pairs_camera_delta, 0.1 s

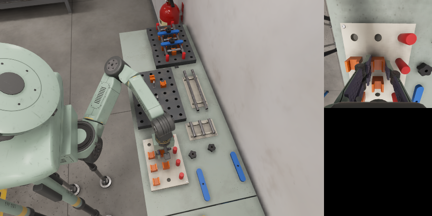R 5 198 1016, 1 55 83, 98 -17 11, 29. Base. Camera 1006, 0 -55 -84

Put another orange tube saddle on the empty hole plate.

position x=+0 y=-2 z=-3 rotation rx=-0.1 ry=+0.0 rz=+0.0 grip=-28
